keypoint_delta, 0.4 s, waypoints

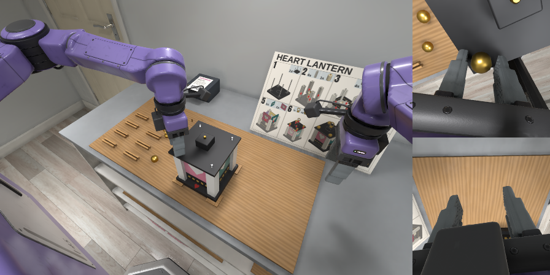R 272 389 263, 0 100 0, -39 0 -92, 56. L -99 403 355, -4 100 -6, 37 -4 -93, 36. Base. Camera 580, -4 73 69, 100 5 0

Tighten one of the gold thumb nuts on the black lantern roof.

R500500500 L501500499533503543464495462 B500500500
